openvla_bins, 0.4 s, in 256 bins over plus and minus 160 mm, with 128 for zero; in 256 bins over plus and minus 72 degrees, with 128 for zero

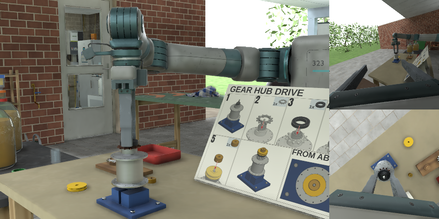R -82 67 871, 2 99 12, 6 -12 99, 43. L 550 -42 533, -97 9 21, 20 -16 97, 128. Base. Camera 333, -1 -99 -12

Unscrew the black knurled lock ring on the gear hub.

128 128 128 126 44 117 66 128 128 128 128 128 128 255 128 128 128
